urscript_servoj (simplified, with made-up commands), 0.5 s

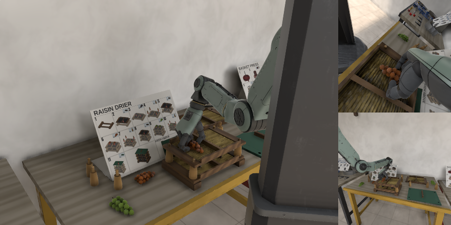R joints -26 22 72 24 -103 -106, 482 267 115, 13 -16 -98, -71 68 -21, 28, tips 21 24 129, 22 87 131, 8 54 76, -13 52 68. Torso joints 789. Base. Camera -660 245 782, 91 10 -41, 11 -99 1
servoj([-0.4608, 0.3772, 1.2585, 0.4147, -1.7953, -1.8418])
rq_move(194)
set_thumb([0.021, 0.024, 0.129])
set_index([0.022, 0.087, 0.131])
set_middle([0.008, 0.054, 0.076])
set_ring([-0.013, 0.052, 0.068])
set_torso([0.789])
set_base([0.000, 0.000, 0.0000])

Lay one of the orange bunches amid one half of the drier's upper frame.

servoj([-0.4624, 0.3766, 1.3110, 0.4200, -1.8417, -1.8188])
rq_move(183)
set_thumb([0.021, 0.021, 0.130])
set_index([0.021, 0.093, 0.131])
set_middle([0.008, 0.054, 0.077])
set_base([0.000, 0.000, 0.0004])
